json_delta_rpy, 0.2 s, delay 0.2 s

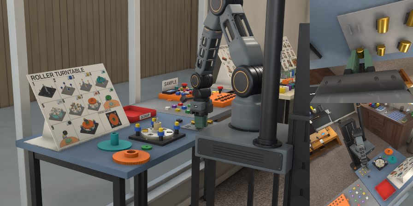R 326 -130 26, -1 0 -100, -3 -100 0, 17. Base. Camera -470 1409 496, 54 -81 -22, -83 -56 0

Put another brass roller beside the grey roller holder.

{"arm": {"grip": 0.31}}
